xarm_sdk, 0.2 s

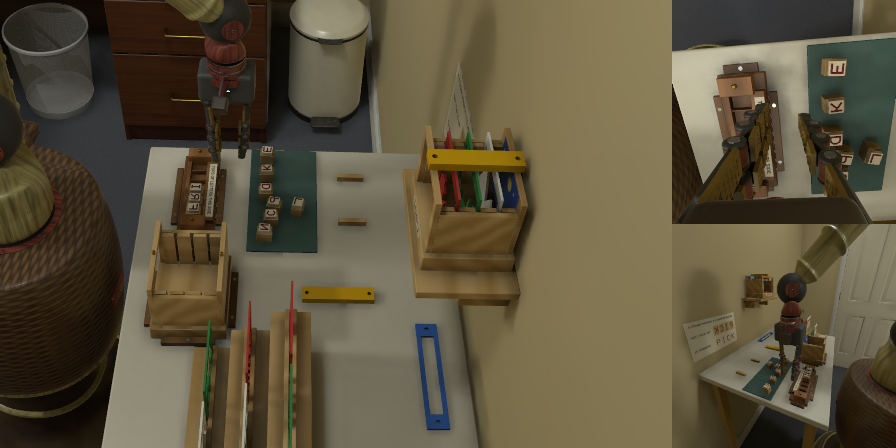R 375 192 886, 0 -1 -100, 99 10 0, 31. Camera 628 -911 1979, -3 66 -75, 99 12 6
arm.set_servo_cartesian([375.3, 192.2, 886.3, -179.7, 0.5, 96.0])
arm.set_gripper_position(201)

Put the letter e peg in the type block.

arm.set_servo_cartesian([404.3, 225.8, 887.4, -180.1, 0.4, 95.0])
